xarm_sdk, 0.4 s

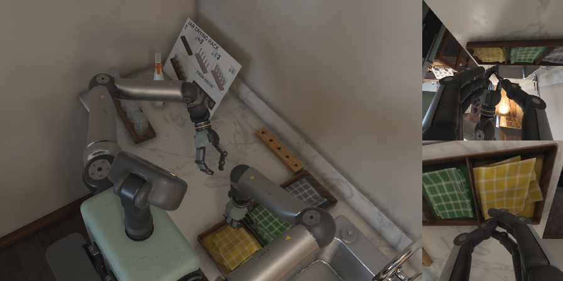R 443 31 1024, 9 2 -100, -100 0 -9, 0, tips 0 -1 143, 23 1 145, 0 14 146, -23 1 145. L 465 213 1110, -14 -73 -66, 98 -18 -1, 30, tips 0 25 145, 23 -23 147, 0 -23 146, -23 -23 146. Base. Camera -139 -445 2320, 42 49 -76, 81 -58 8
right.set_servo_cartesian([442.8, 31.2, 1023.9, -174.8, 1.3, -89.9])
right.set_gripper_position(0)
right.move_thumb(0.0, -0.7, 142.5)
right.move_index(23.0, 0.8, 145.0)
right.move_middle(0.0, 14.3, 146.3)
right.move_ring(-23.0, 0.6, 145.1)
left.set_servo_cartesian([464.8, 212.9, 1109.9, -178.9, 48.3, 80.5])
left.set_gripper_position(204)
left.move_thumb(0.0, 24.6, 144.9)
left.move_index(23.0, -22.5, 146.7)
left.move_middle(0.0, -23.3, 146.4)
left.move_ring(-23.0, -22.9, 146.4)
base.move(0.0, 0.0, 0.0)

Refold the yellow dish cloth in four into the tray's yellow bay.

right.set_servo_cartesian([441.1, 33.5, 1012.5, -176.3, 0.9, -90.0])
right.set_gripper_position(293)
right.move_thumb(0.0, -37.8, 145.4)
right.move_index(23.0, 35.1, 147.2)
right.move_middle(0.0, 34.7, 147.3)
right.move_ring(-23.0, 34.4, 147.3)
left.set_servo_cartesian([464.7, 213.0, 1109.9, -178.9, 48.3, 80.6])
left.set_gripper_position(201)
left.move_thumb(0.0, 24.7, 144.8)
left.move_index(23.0, -22.6, 146.7)
left.move_middle(0.0, -23.0, 146.8)
left.move_ring(-23.0, -22.8, 146.5)
base.move(0.0, -0.1, 0.0)
